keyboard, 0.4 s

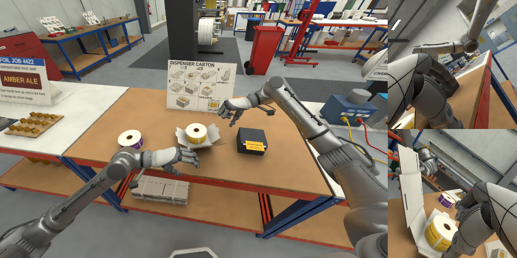R 131 437 503, -49 87 -7, -86 -50 -13, 40, tips 9 -10 133, 23 45 69, 7 47 80, -11 43 71. L -18 494 293, 67 74 5, -73 67 -15, 77, tips 9 8 134, 24 -86 135, 7 -85 136, -9 -86 131. Base. Camera 1427, 0 69 72, 100 0 0

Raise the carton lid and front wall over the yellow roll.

L> a2 r16 w20 i2 q1 ring -6 0 0
